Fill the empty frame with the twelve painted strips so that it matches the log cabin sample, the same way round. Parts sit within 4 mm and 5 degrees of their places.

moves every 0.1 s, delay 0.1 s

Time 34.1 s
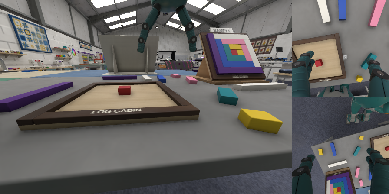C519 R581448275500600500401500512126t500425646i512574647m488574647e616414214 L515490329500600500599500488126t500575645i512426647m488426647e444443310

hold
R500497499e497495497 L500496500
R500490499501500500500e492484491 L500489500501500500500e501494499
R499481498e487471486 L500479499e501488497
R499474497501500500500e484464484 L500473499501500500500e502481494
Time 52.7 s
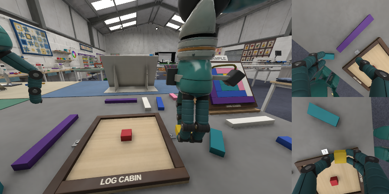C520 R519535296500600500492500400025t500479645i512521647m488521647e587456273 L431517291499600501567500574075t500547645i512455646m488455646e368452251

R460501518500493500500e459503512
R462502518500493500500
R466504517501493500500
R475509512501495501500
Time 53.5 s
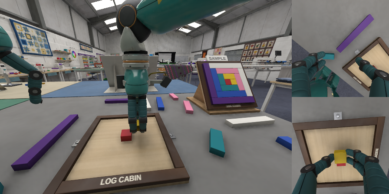C520 R494540308500600500509500400025t500479645i512520647m488521647e560463280 L431517291499600501567500574075t500547645i512455646m488455646e368452251

R500501500
hold
hold
R500501500
R500503500
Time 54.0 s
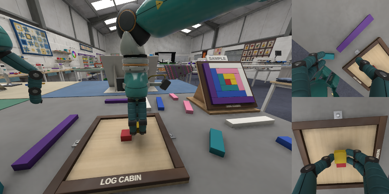C520 R493541308500600500509500400025t500479645i512520647m488521647e560464280 L431517291499600501567500574075t500547645i512455646m488455646e368452251

R500505500
R500506500
R500506500
R499505500
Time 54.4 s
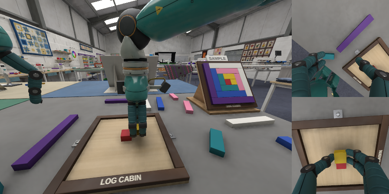C520 R493543308500600500509500400025t500479645i512520647m488521647e560465280 L431517291499600501567500574075t500547645i512455646m488455646e368452251

R499505500
R500505500
R500505500
R500504500500499500500
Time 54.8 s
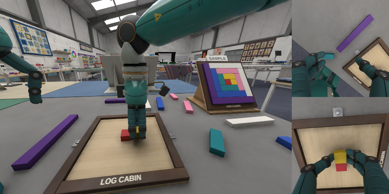C520 R493546308500600500509500400025t500479645i512520647m488521647e559466281 L431517291499600501567500574075t500547645i512455646m488455646e368452251

R500503500
hold
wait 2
R499500500
R498501500
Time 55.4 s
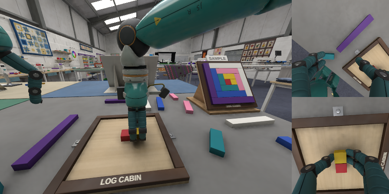C520 R493547308500600500510500401025t500479645i512520647m488521647e559467281 L431517291499600501567500574075t500547645i512455646m488455646e368452251

hold
R499501499
hold
R500502500500501500500
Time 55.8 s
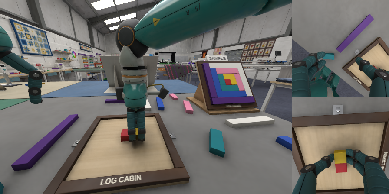C520 R493547308500600500510500401025t500479645i512520647m488520647e559467281 L431517291499600501567500574075t500547645i512455646m488455646e368452251

hold
hold
R500500500
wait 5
Rt500506498i500495499m500495499
Rt500501500i500499500m500499500
Rt500499500i500501500m500501500
Rt500497500i500503500m500503500
Rt500496500i500504500m500504500
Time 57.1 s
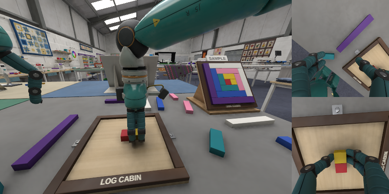C520 R493547308500600500509500400027t500477646i512522647m488522647e559467281 L431517291499600501567500574075t500547645i512455646m488455646e368452251

Rt500493500i500507500m500507500
Rt500489500i500511500m500511500
hold
hold
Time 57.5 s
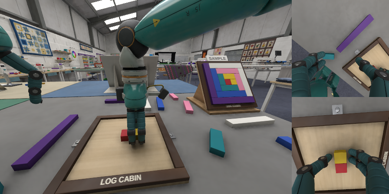C520 R493547308500600500509500400044t500469646i512530647m488530647e559467281 L431517291499600501567500574075t500547645i512455646m488455646e368452251

hold
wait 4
R500499500
R499495499
R499491499
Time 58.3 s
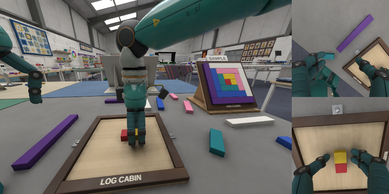C520 R493547308500600500509500400052t500465646i512534647m488534647e559467281 L431517291499600501567500574075t500547645i512455646m488455646e368452251

R500488499
R501488499
R501489500
R501493501
